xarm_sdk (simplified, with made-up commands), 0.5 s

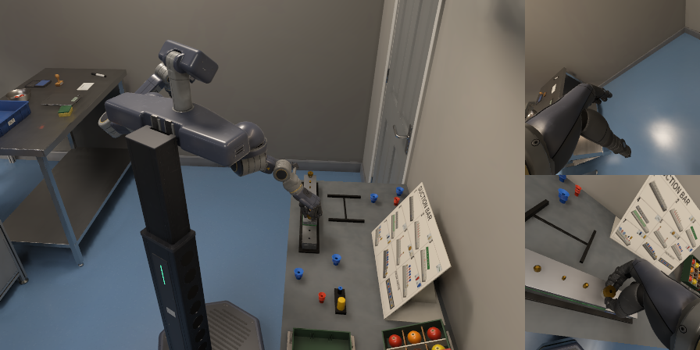R 350 -301 931, 0 1 -100, 32 -95 -1, 15, tips 13 32 123, 25 63 125, 6 61 124, -10 40 62, -21 40 56. L 426 452 1183, 0 -1 -100, -82 -57 0, 96, tips 15 12 123, 21 -106 124, 4 -106 125, -13 -107 122, -28 -104 102. Base. Camera -813 -926 2023, 67 49 -56, 58 -81 -2
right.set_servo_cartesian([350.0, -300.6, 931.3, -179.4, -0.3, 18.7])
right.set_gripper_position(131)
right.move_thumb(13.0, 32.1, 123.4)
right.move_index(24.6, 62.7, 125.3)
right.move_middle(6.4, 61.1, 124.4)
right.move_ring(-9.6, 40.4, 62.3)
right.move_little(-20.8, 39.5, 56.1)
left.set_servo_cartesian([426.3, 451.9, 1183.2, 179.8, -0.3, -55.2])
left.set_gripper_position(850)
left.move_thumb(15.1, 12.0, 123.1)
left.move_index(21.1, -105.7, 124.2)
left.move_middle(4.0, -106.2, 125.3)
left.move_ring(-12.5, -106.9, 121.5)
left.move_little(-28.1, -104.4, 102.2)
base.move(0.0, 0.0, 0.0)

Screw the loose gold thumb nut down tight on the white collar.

right.set_servo_cartesian([351.7, -299.9, 932.4, -179.5, -0.3, -9.5])
right.set_gripper_position(5)
right.move_thumb(20.8, 63.8, 109.5)
right.move_index(20.7, 43.0, 118.4)
right.move_middle(5.6, 45.2, 117.4)
right.move_ring(-9.6, 40.8, 58.0)
right.move_little(-21.0, 40.4, 52.4)
left.set_servo_cartesian([425.4, 450.8, 1184.1, 179.9, -0.2, -55.2])
